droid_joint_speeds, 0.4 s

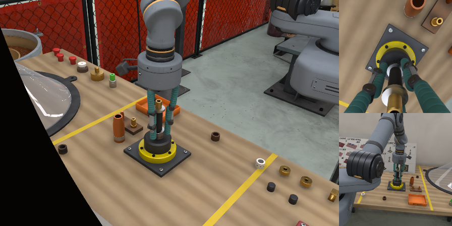R joints -8 -56 50 86 -13 52 167, 403 410 82, 0 1 -100, 89 -46 -1, 32. Torso joints 782. Base. Camera 55 963 558, 42 -73 -55, -85 -52 4

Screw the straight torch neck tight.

[0.00, 0.00, 0.00, 0.00, 0.00, 0.00, 0.00, 0.63, 0.000, 0.000, 0.000, 0.000]
